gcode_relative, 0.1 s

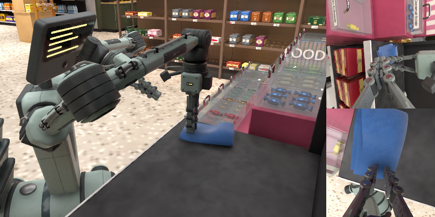R 485 -269 984, -2 -2 -100, -57 -82 3, 16. L 405 -146 1042, 74 -39 -54, 48 -25 84, 0. Camera 243 -920 1350, 21 89 -41, 97 -24 -1

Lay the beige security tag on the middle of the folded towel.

T1 G91 G1 X0.6 Y1.0 Z1.8 A0.0 B0.0 C0.0 S15.6
T2 G91 G1 X0.0 Y0.0 Z0.0 A0.0 B0.0 C0.0 S0.1
